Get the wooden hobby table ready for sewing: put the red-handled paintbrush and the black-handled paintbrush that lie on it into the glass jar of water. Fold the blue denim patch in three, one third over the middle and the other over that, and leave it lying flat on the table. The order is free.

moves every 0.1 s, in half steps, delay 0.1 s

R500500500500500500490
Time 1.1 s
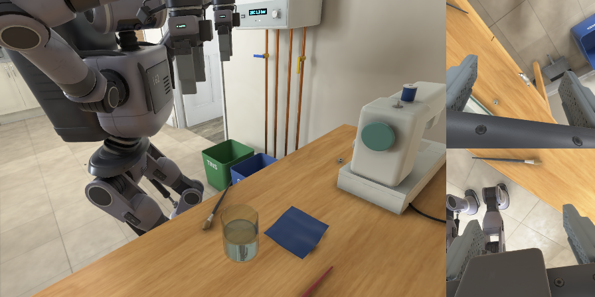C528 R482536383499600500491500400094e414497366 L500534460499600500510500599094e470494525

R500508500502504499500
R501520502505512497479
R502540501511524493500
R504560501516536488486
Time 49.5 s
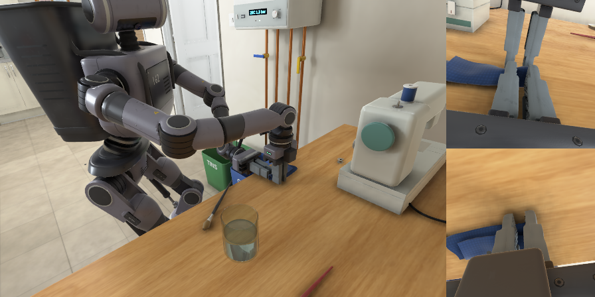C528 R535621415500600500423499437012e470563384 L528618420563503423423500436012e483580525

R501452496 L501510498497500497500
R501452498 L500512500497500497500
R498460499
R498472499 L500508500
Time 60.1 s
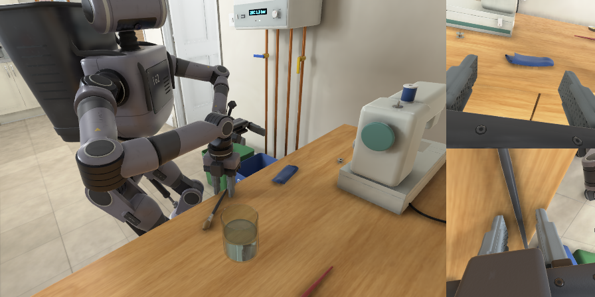C528 R492622402499600500406499534035e436563356 L520604461563507423423500437094e489568568

hold
R500500500500500500465
hold
hold
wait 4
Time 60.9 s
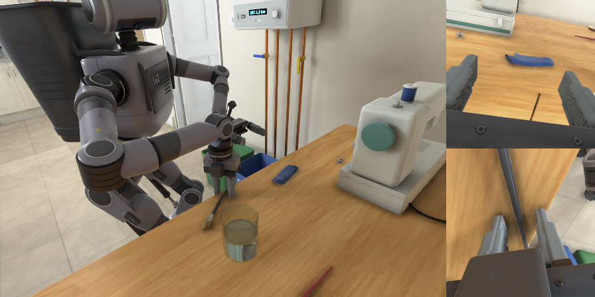C528 R492622402499600500406499534027e436564356 L520604461563507423423500437094e489568568

hold
hold
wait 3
R500484500
R500464500
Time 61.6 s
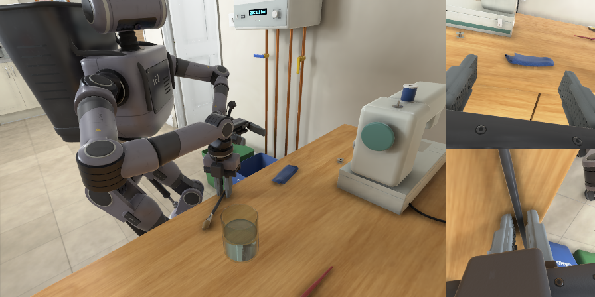C528 R492622402499600500406499534017e436564356 L520604461563507423423500437094e489568568

R500438500
R501416498501500498500
R505406491508504494500
R510408482517508491500
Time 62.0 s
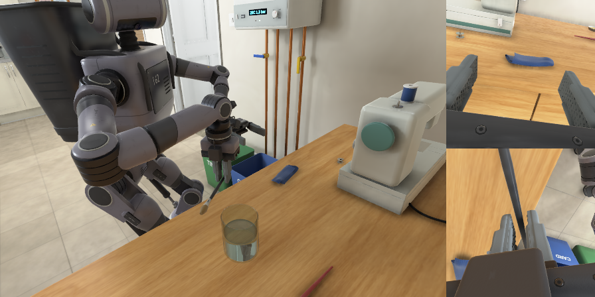C528 R492606402501600501406501534017e437560355 L520604461563507423423500437094e489568568

R517414472530514484500
R524420461540520477500
R528422454545524474500
R529420452548524473500
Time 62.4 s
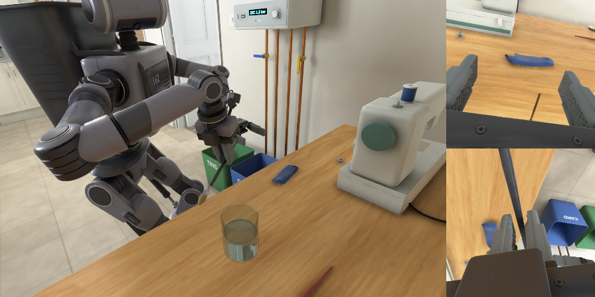C528 R495590396514597521410503544017e426553350 L520604461563507423423500437094e489568568

R530420450548524473500
R530418449549526471500
R530418449549526471500
R529416446548524473500
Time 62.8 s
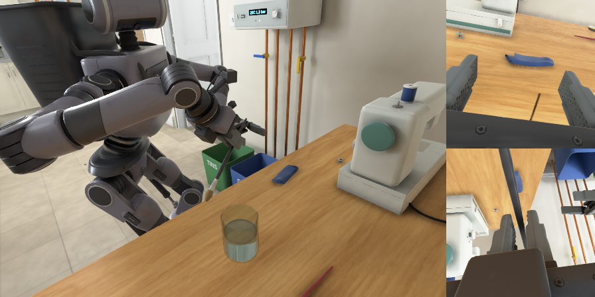C528 R503570384543575551423501564017e411546348 L520604461563507423423500437094e489568568

R530420442545524474500
R531428440541522475500
R529454438533516481500
R529482438523512486500
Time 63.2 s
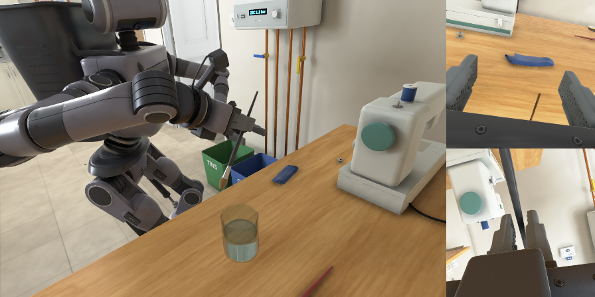C528 R509553371565545562434492575017e404543348 L520604461563507423423500437094e489568568

R525502451511506493500
R516512467
R509510484500500500500
hold
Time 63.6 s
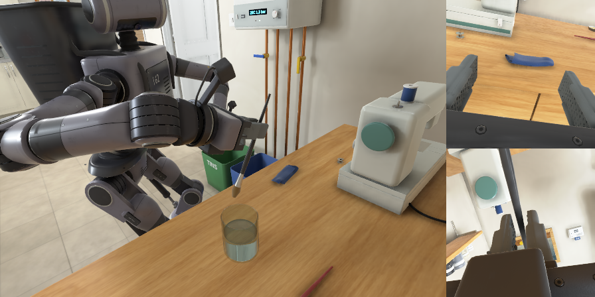C528 R514554361569538562437489577017e408545348 L520604461563507423423500437094e489568568

hold
hold
R500508500
R502520501
R504534499
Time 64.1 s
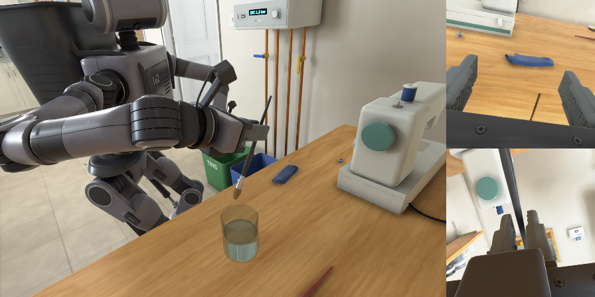C528 R514555361569538562437489577017e408545348 L520604461563507423423500437094e489568568

R504542499
R502548499
R496550499
R492550498
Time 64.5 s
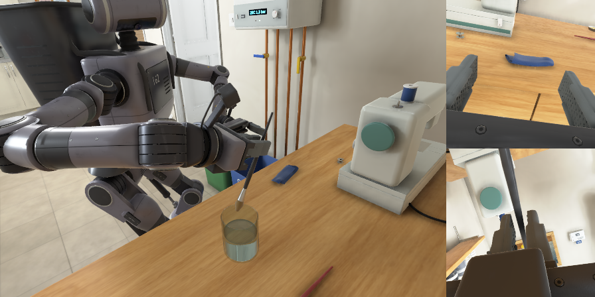C528 R515564361569538562436489576017e408546348 L520604461563507423423500437094e489568568

R491550495
R489550495
R489550495
R490544497
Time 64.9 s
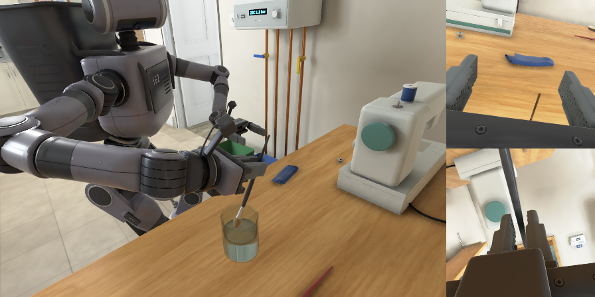C528 R513575360569537562436489576017e406546348 L520604461563507423423500437094e489568568

R492540498
R492532498
R494528498
R497518497
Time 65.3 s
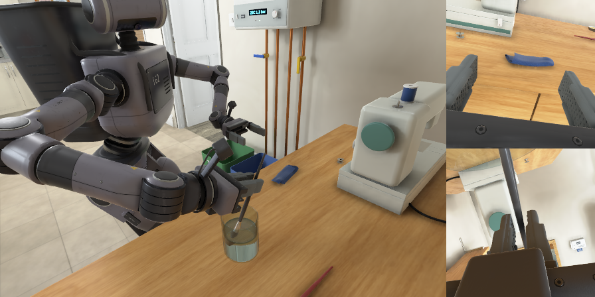C528 R511584359568537563436489576017e406546348 L520604461563507423423500437094e489568568

R498512499498500499515
R498506499
hold
hold
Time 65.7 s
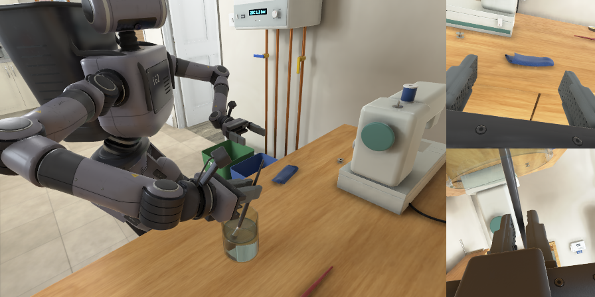C528 R510587359569538562436490576017e406547348 L520604461563507423423500437094e489568568

hold
hold
hold
R494494494
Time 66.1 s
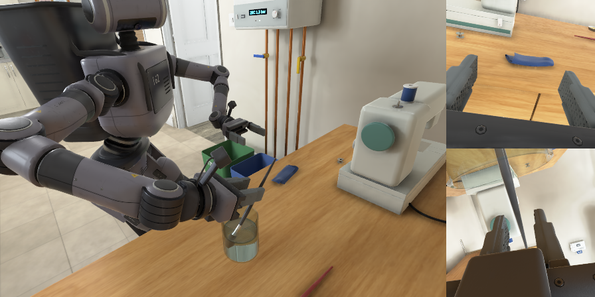C528 R510587359569538562436490576032e406547348 L520604461563507423423500437094e489568568

R484488485
R472478475
R464468466
R469454465495500503500
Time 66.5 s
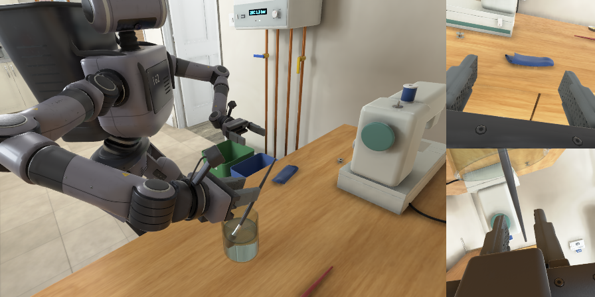C528 R507585357569538562436490576032e404544348 L520604461563507423423500437094e489568568

R481444467489502507500e481488501
R502438473481502515500
R522442477473502521500
R535466475463504524500
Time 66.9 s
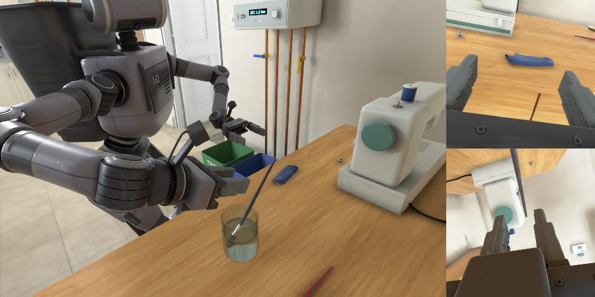C528 R503572349567547558438492578032e401542348 L520604461563507423423500437094e489568568

R543490469456506528500
R548510465453506532500
R551520463452508534500e604514515
R550522465450508535500e606494522
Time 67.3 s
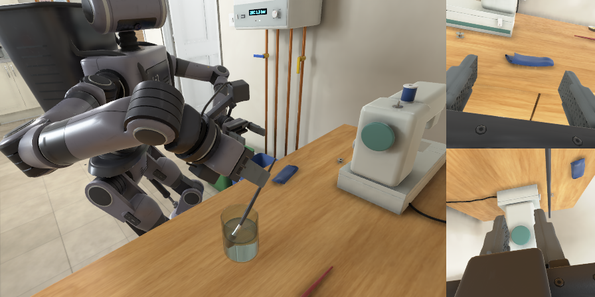C528 R511568342555575537440504580032e418549349 L520604461563507423423500436094e489568568

R548522465450506535500
R543534467453504532500 L500500500
R538550472458504527500
R528572477469504520500
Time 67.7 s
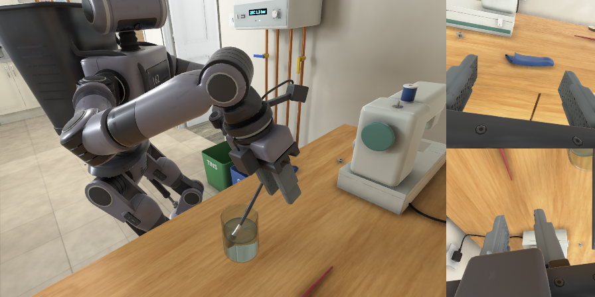C528 R522573334534594504442518579032e439547355 L520604461563507423423500436094e489568568

R522590484476502516500
R517598486481502513500
R516592490484500510500
R511570493488500507500
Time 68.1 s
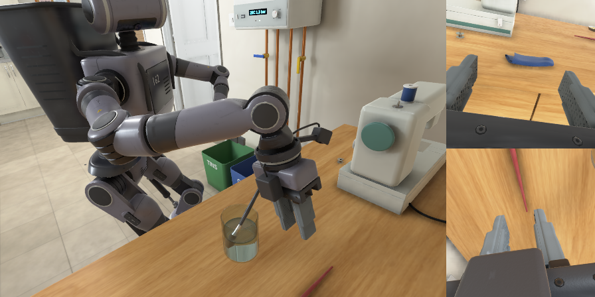C528 R527591330521597485441525576032e447551359 L520604461563507423423500436094e489568568

R506546495493500504500
R502522499
hold
R500500500
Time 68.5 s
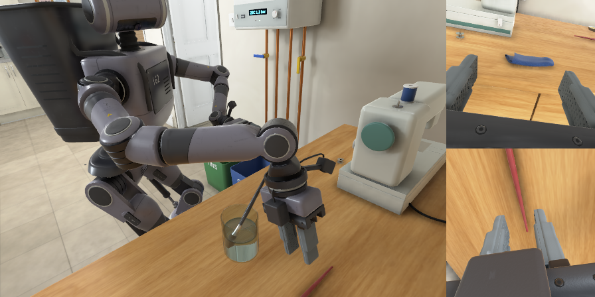C528 R528602329517596479439527575032e450555361 L520604461563507423423500437094e489568568

hold
R501504498
R505518497
R512536495
R517550493500498500500
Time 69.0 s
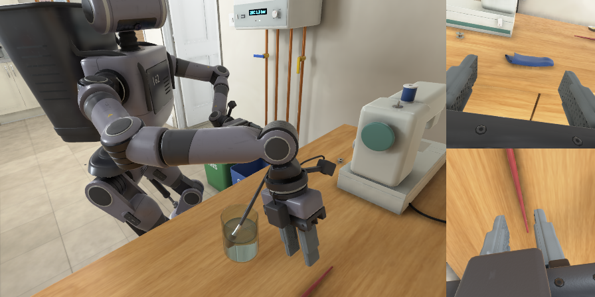C528 R529604329517596479439527575032e450555361 L520604461563507423423500437094e489568568

R519558491
R516552490
R511540493
R506528494
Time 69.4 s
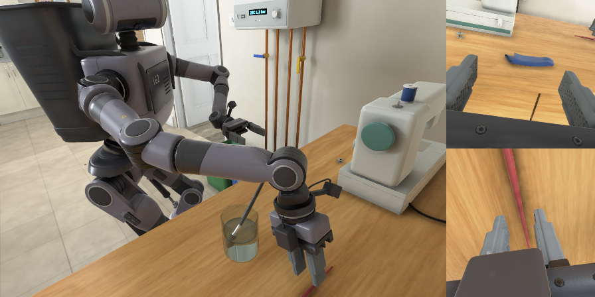C528 R532615327517596479439527574032e456558367 L520604461563507423423500436094e489568568

R504522495
R503512497498500499500
hold
hold
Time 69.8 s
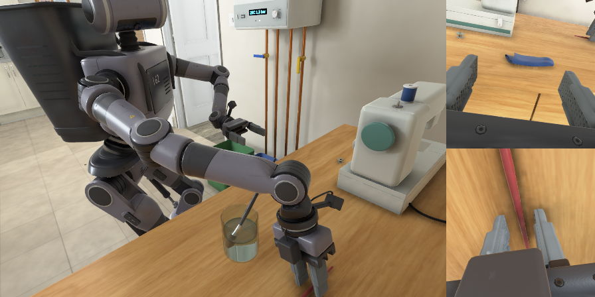C528 R533620326517596479439527574032e460560370 L520604461563507423423500437094e489568568

R500498500500500500494
R500500500
hold
hold
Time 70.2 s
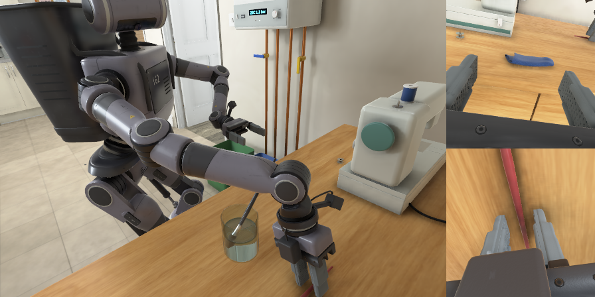C528 R533620326517596479439528574026e459560370 L520604461563507423423500437094e489568568

R500502500500500500494
hold
R500502500
R494502506505500504500
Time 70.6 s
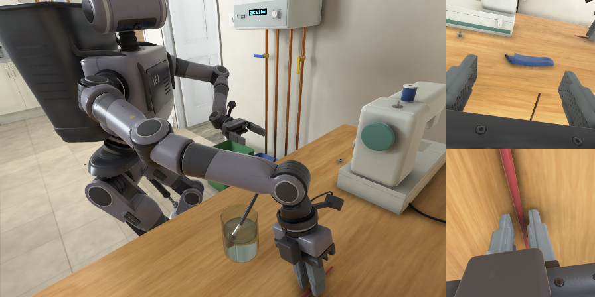C528 R533621326517596479439528574020e460560370 L520604461563507423423500437094e489568568

R487502517510500507500
R483502520510500509500
R484502518508500509500
R490502512507500504500
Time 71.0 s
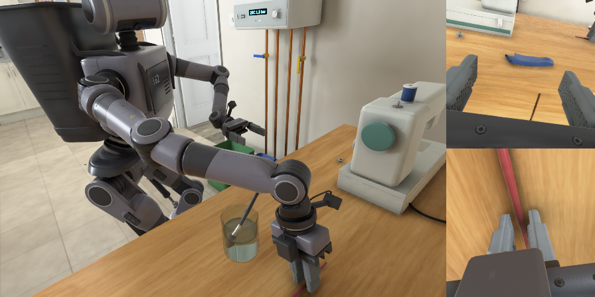C528 R531621329513598484437521575020e460560370 L520604461563507423423500437094e489568568

hold
hold
R500500500500500500490
R500500500500500500490
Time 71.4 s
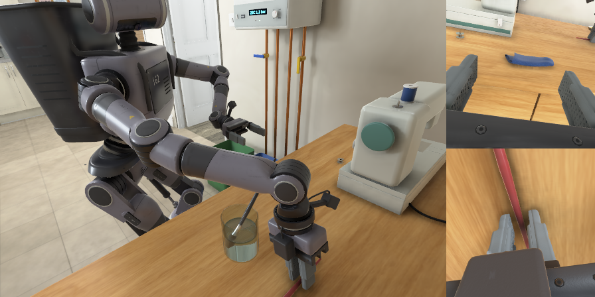C528 R530621330511598487437517576020e459560370 L520604461563507423423500437094e489568568

R500500500500500500480
hold
hold
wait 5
R500484500
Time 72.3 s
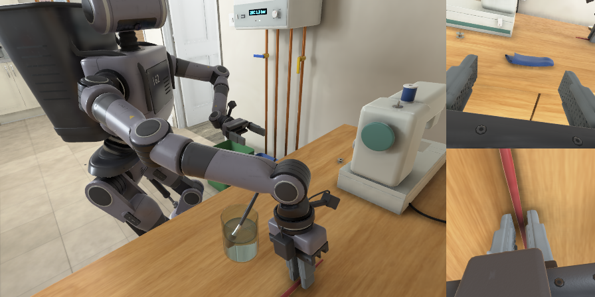C528 R530621330511598487437517576017e459560370 L520604461563507423423500437094e489568568

R500464500
R498438499
R498418499
R494408505508500494500
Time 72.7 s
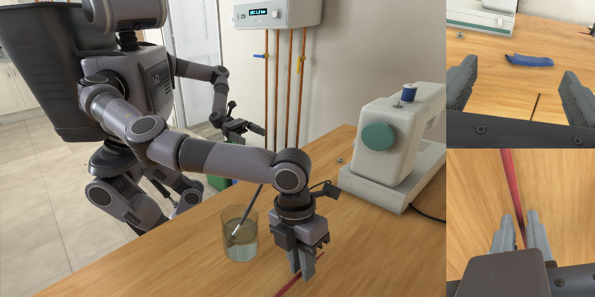C528 R530614330511598487437518576017e458557368 L520604461563507423423500437094e489568568

R491408508517500486500
R488414513528502477500
R484418518538502470500
R479420521545502463500
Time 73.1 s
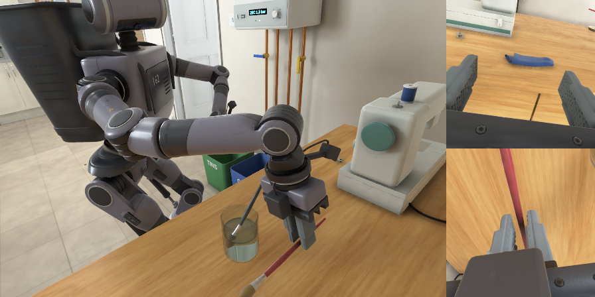C528 R528594332522598498440515578017e451551361 L520604461563507423423500437094e489568568

R477420520547502462500
R477418520547502462500
R477418520548502460500
R477416520548502460500
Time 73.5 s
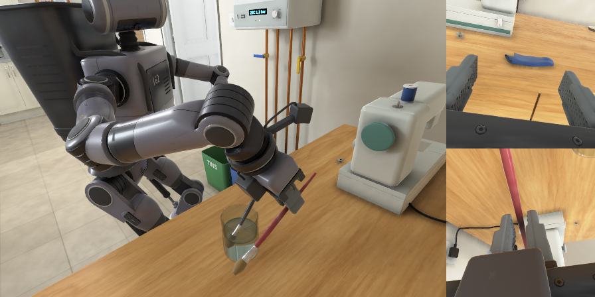C528 R524578336545586525443505582017e436551354 L520604461563507423423500437094e489568568

R476414518547502462500
R475420520545502463500
R476428524542502465500
R479452535532502472500
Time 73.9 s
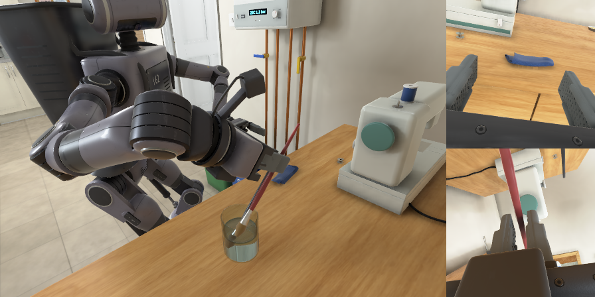C528 R518558341569551551445491583017e423552350 L520604461563507423423500437094e489568568

R482480545520500483500
R489502545511500493500
R493512536505500497500
R496510520
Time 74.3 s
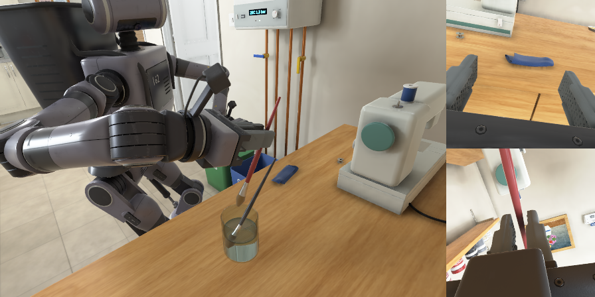C528 R515551348575532557444485582017e408547348 L520604461563507423423500437094e489568568

hold
hold
R499508504497498495500
R497516510492496491500
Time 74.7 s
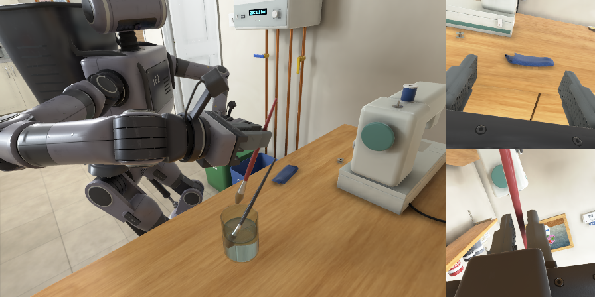C528 R514553352576531558444485581017e406545348 L520604461563507423423500437094e489568568

R497528511491496489500
R497540511491496487500
R496548507492498491500
R496550499
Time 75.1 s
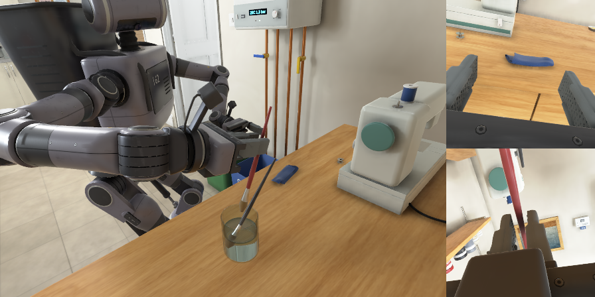C528 R513559354576528558441494580017e404542348 L520604461563507423423500437094e489568568

R497550497
R495552494
R494552494
R494550494
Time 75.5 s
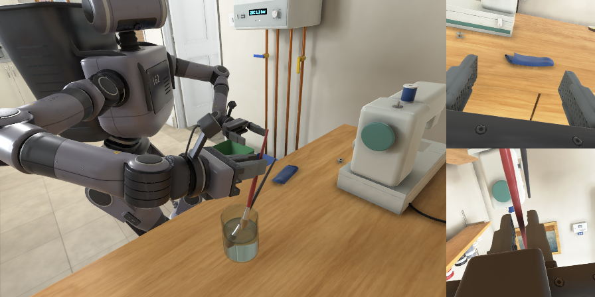C528 R512569354577528558440497580017e404542348 L520604461563507423423500437094e489568568

R495548494
R495544494
R497534495
R497526497
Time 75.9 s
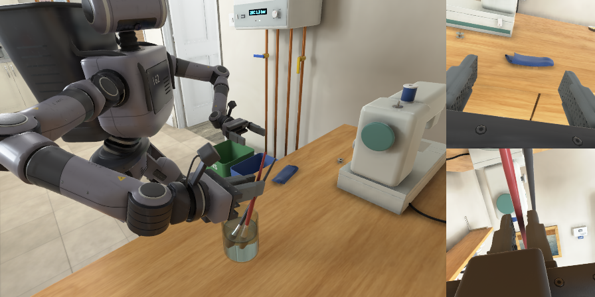C528 R511581353577528558440497580017e405545348 L520604461563507423423500437094e489568568

R498518499
R498512499500500500515
hold
R500502500
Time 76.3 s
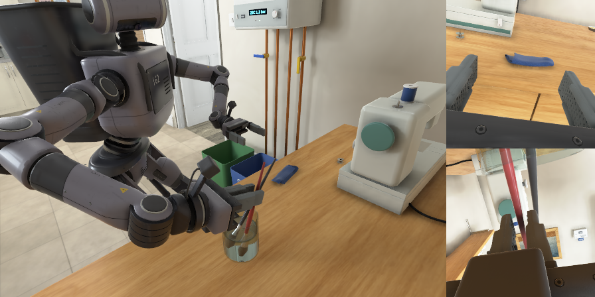C528 R510585352577528558440497580017e405546348 L520604461563507423423500437094e489568568

hold
hold
hold
hold
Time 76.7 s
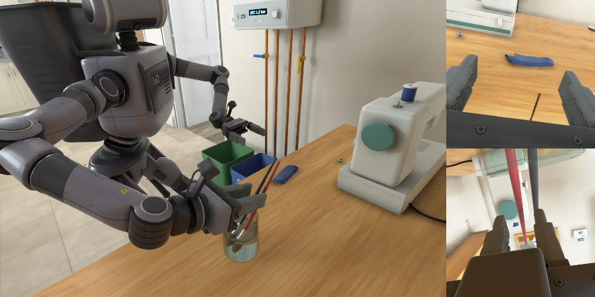C528 R510585352577528558440497580032e406547348 L520604461563507423423500437094e489568568

hold
R492496493
R481490486500500500504
R470482476
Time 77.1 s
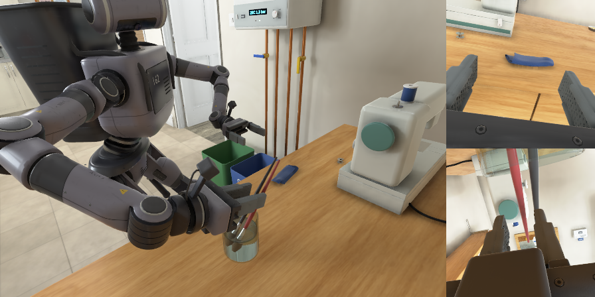C528 R510585352576528558440497580032e405546348 L520604461563507423423500437094e489568568

R459474469500500500540
R454470465500500500540
R455470468500500500540
R464472472500500500522
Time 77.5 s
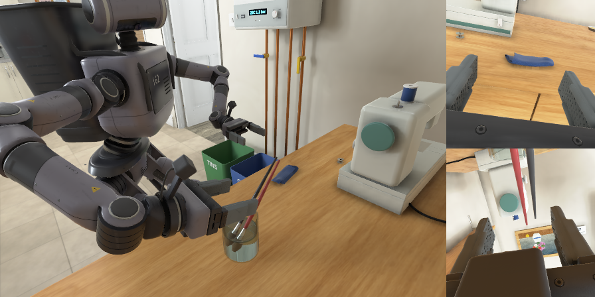C528 R501580345577528558441497580072e401538348 L520604461563507423423500437094e489568568

R473474479
R481480486
R488486490
hold
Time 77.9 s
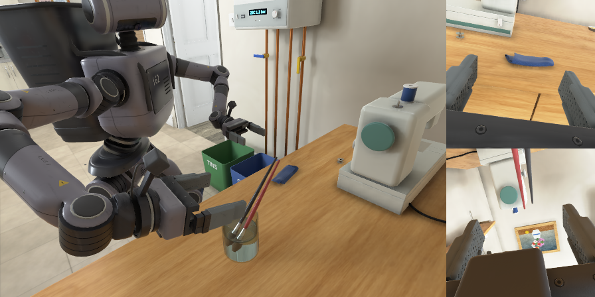C528 R495574341577528558441497580094e398533350 L520604461563507423423500437094e489568568

R498498499
hold
hold
hold
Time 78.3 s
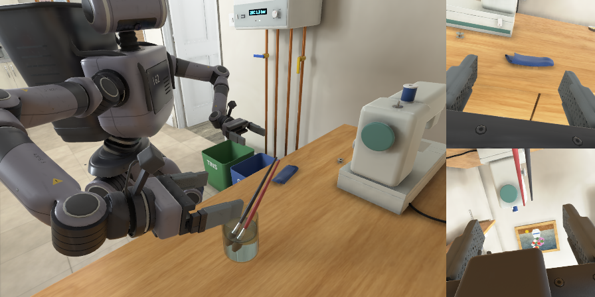C528 R494573340577528558441497580094e398533350 L520604461563507423423500437094e489568568

hold
hold
hold
hold
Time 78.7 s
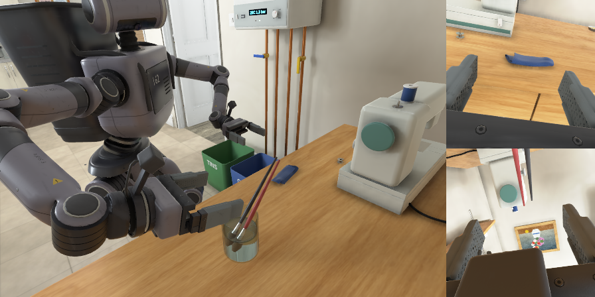C528 R494573340577528558441497580094e398533350 L520604461563507423423500437094e489568568

hold
hold
hold
hold
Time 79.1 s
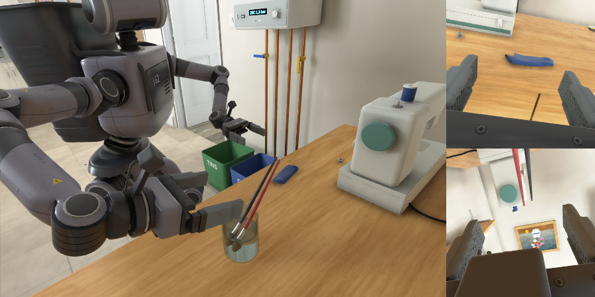C528 R494573340577528558441497580094e398533350 L520604461563507423423500437094e489568568

done
